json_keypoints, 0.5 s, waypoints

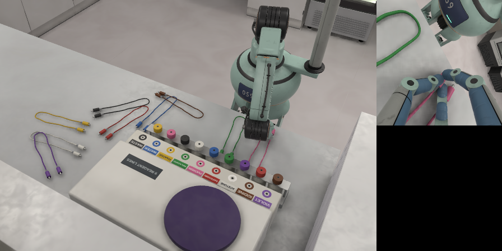R 331 141 21, -74 -12 -66, -42 85 32, 8, tips 0 0 143, 12 8 147, -16 16 150. Base. Camera 1360 392 1027, -62 -35 -70, -50 86 1
{"arm": {"points": [420.1, 155.1, 100.2, 337.4, 129.0, 16.0, 325.5, 153.0, 25.0], "thumb": [0.0, -0.1, 142.5], "index": [11.8, 7.5, 147.1], "middle": [-15.8, 15.7, 150.0]}, "base": [0.0, 0.0, 0.000]}

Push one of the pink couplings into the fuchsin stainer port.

{"arm": {"points": [419.6, 155.7, 107.4, 337.2, 129.2, 23.2, 325.8, 152.4, 31.5], "thumb": [0.0, 8.5, 136.4], "index": [11.6, 7.0, 147.0], "middle": [-10.9, 5.4, 147.5]}, "base": [-0.2, 0.2, 0.000]}
